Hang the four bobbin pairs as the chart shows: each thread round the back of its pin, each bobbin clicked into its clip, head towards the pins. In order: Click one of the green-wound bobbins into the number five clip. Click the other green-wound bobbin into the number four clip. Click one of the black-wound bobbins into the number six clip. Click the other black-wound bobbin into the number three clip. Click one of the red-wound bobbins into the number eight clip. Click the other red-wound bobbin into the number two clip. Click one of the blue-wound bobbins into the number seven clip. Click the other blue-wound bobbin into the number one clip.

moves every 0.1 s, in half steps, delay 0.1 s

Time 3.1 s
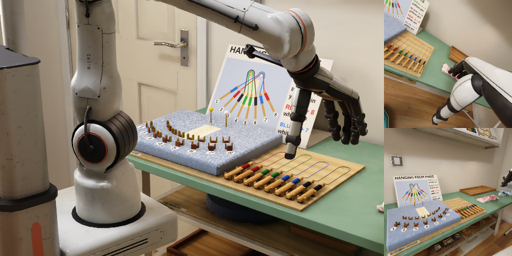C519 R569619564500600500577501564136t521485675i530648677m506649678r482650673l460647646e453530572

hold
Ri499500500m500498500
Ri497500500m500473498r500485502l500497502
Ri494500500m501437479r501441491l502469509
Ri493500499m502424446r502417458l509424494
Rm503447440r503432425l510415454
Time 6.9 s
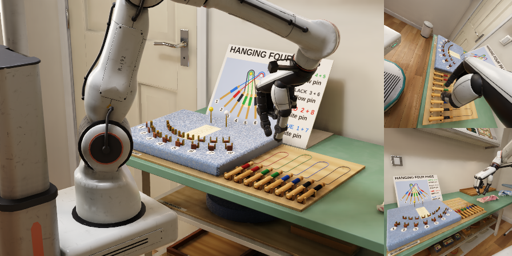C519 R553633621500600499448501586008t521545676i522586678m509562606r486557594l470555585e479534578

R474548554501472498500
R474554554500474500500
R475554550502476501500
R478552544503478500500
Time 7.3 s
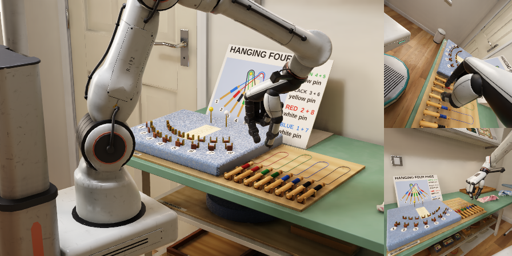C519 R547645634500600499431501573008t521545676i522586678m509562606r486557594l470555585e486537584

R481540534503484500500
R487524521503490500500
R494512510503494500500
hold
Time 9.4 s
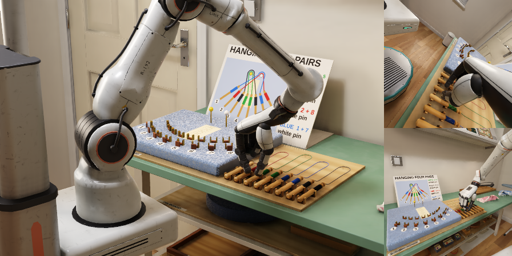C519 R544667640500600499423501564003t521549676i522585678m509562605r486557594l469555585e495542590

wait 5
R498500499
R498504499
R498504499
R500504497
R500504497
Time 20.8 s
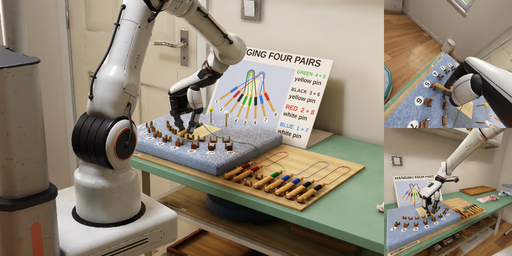C519 R497656695500600499417501555000t522552675i523580678m509564589r485561580l469559572e477540606

R500506497
R500506497
R500506497
R500506497
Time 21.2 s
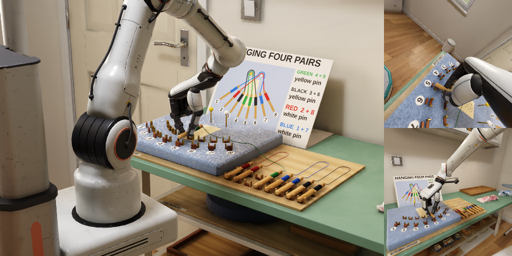C519 R497658695500600499417501555000t522552675i523580678m509564589r485561580l469559572e477541607

R498506496
R497506497
R498506499
R500508497
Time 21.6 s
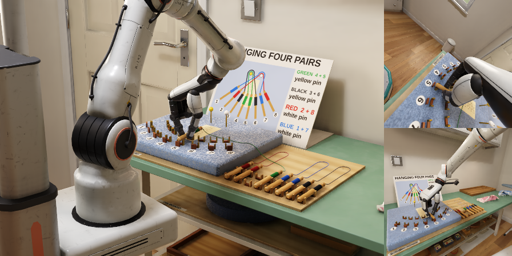C519 R497660695500600499417501555000t522552675i523580678m509564589r485561580l469559572e477541608

R500506497
R498506496
R500506497
R500506497
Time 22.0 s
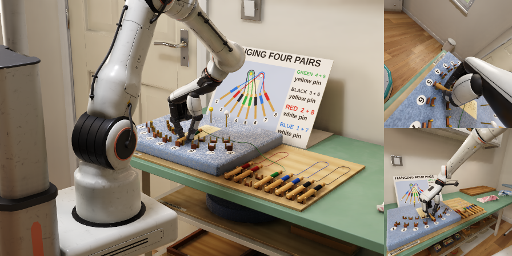C519 R497662694500600499417501555000t522552675i523580678m509564589r485561580l469559572e478541608

hold
hold
R500502497
R500498497
R500496497
R501496498
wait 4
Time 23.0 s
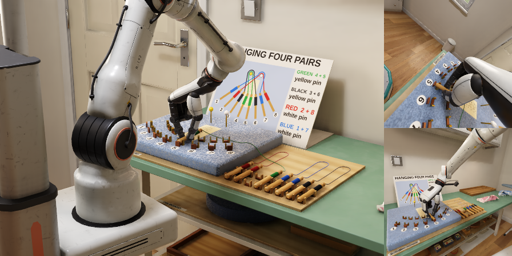C519 R497661694500600499417501555000t522552675i523580678m509564589r485561580l469559572e478542608

R500496497
hold
hold
hold
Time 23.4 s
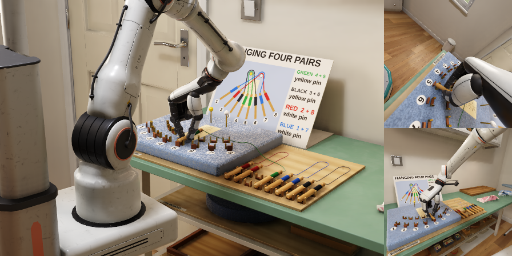C519 R497661694500600499417501555000t522552675i523580678m509564589r485561580l469559572e478541608

R500492497
R500486497
R500482497
R500484497
R500492497
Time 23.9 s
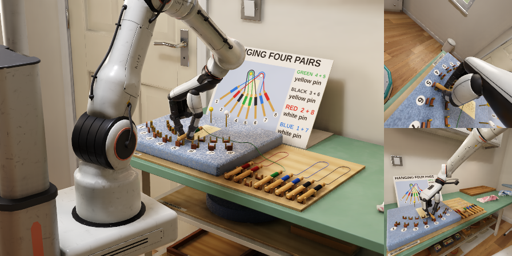C519 R497658694501600500417501555000t522552675i523580678m509564589r485561580l469559572e477541607

R498502499
R498506499
R500508497
R500508497
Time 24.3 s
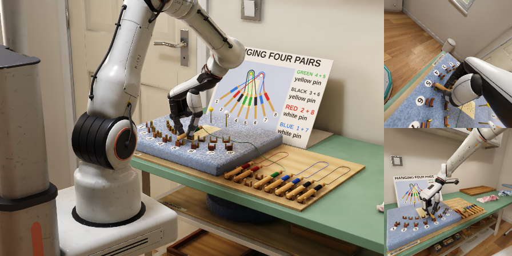C519 R497659695500600499417501555000t522552675i523580678m509564589r485561580l469559572e477541607

R500506497
R500506497
R500506497
R500504497
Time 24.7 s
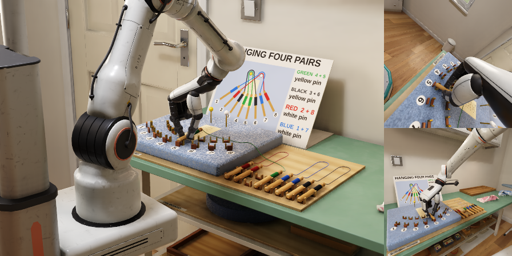C519 R497661694500600499417501555000t522552675i523580678m509564589r485561580l469559572e478541608

R500504497
R500504497
R500504497
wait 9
R501502498
hold
hold
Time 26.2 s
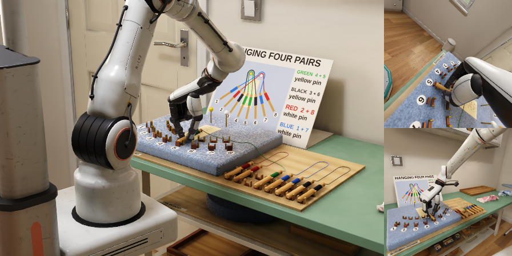C519 R497661694500600499417501555000t522552675i523580678m509564589r485561580l469559572e478542608

R500500497
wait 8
R501500498
R501498498
hold
hold
hold
R500498497
hold
hold
hold
hold
hold
hold
hold
R500496497
hold
R501498498
hold
Rt501511497i503486495
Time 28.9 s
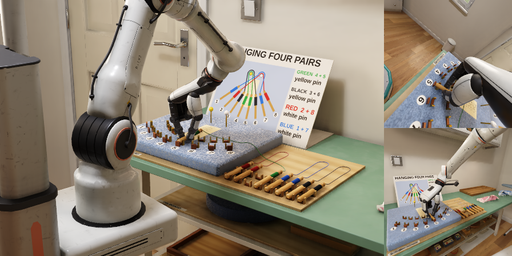C519 R497661694500600499417501555000t522551676i523581678m509564589r485561580l469559572e478541608

hold
hold
R500498497
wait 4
Rt500506499i500493498
Rt501500500i500499500
Rt500499500i500501500
Rt500498500i500501500
Rt500498500i500502500
Rt500498500i500502500
Ri500502499
Ri500503500m500499502r500499502l500499502
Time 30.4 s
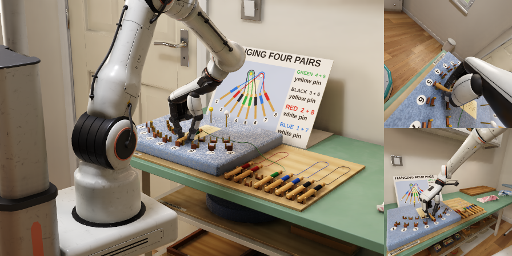C519 R497661694500600499417501555004t522548676i524583678m509564589r485561580l469559572e478541608

Rt500499500i499503500m500501505r500498506
Rm500499507r500499504l501497507
Rt499498501i499501500m499498511r500498509l501499504
Rl502497505
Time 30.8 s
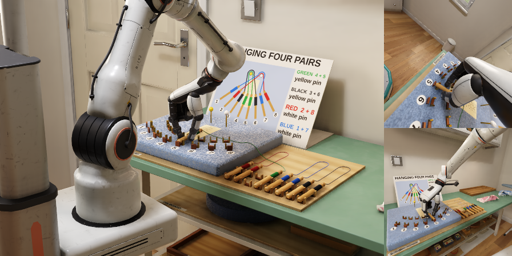C519 R497661694500600499417501555006t522547676i523587678m510563595r485559585l469557577e478541608

Rm499501505r500499506l501498504
Rm500500503r500500503l501498504
Rm500500503r500500502
R500490497l500501502
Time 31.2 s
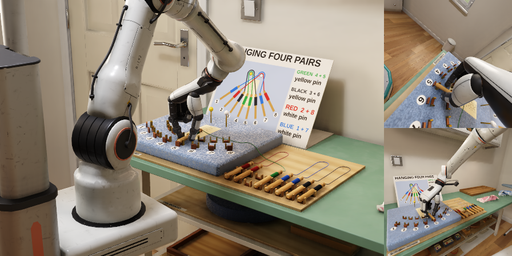C519 R497661694500600499417501555008t521546677i523587678m509562603r486557593l470554583e478541608

R498474499m500500502r500500501
R502452494
R509436484500502500500
R522438466500504497500
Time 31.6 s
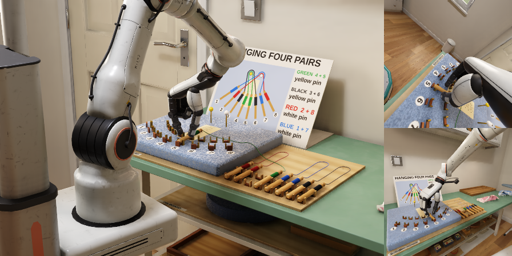C519 R497654694501600500417501555007t521546677i523587678m509562606r486557594l470555584e475539604

R534456445497502495500
R546472432495502496500
R552488428495502496500
R557494428494504495500
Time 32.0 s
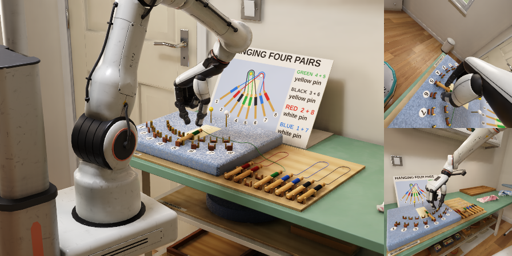C519 R507645680504600499418504557007t521546677i522587678m509562606r486557594l470555584e473536595

R558498431494504495500
R555500434493504496500
R556502435492504493500
R556506435492506493500
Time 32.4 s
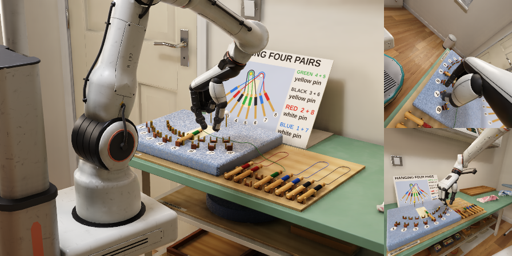C519 R518645668507600496420508560007t521546677i522587678m509562606r486557594l470555584e474535591

R559512435492506493500
R561514436492504493500
R561514436492504493500
R558514436494504495500
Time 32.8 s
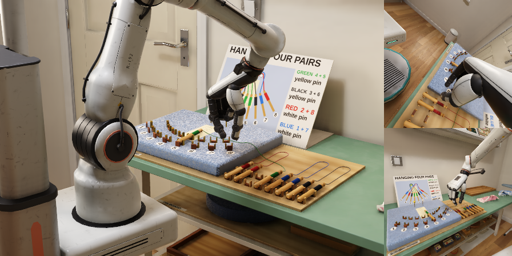C519 R533648652511599491423514563007t521546677i522587678m509562606r486557594l470555584e477535588

R556520435494502495500
R553532442494500495500
R545548454495500496500
R536556465
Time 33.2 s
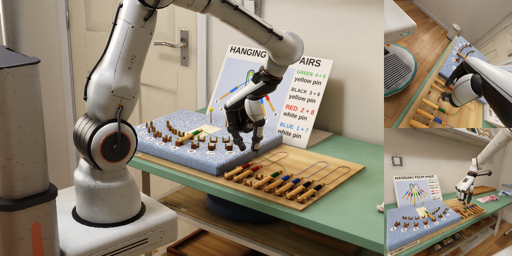C519 R543653641513598489424518563007t521546677i522587678m509562606r486557594l470555584e483537588

R526556473498500496500
R518546479
R512534486
R507518492
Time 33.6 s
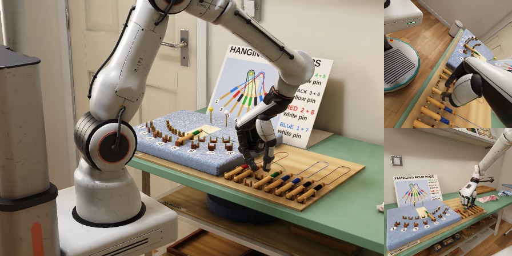C519 R549665636515598488425519563007t521546677i522587678m509562606r486557594l470555584e489539589

R501506496
R500500497
hold
hold
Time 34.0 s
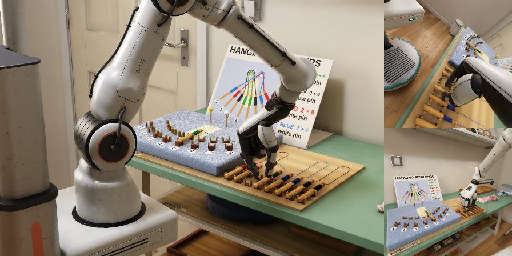C519 R550666635515598488425520563007t521546677i522587678m509562606r486557594l470555584e490540589

R498500499
R500504500498500499500
R503506500
R503506500
R503506500
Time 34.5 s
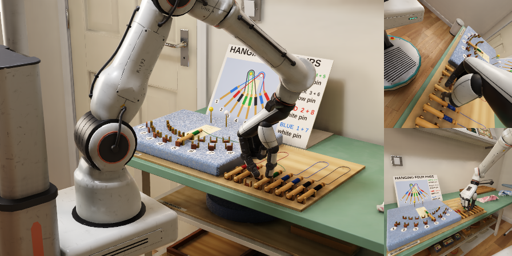C519 R550667636516598487425520563007t521546677i522587678m509562606r486557594l470555584e491540590

R503506500
R501506498
R501506498
R498506499
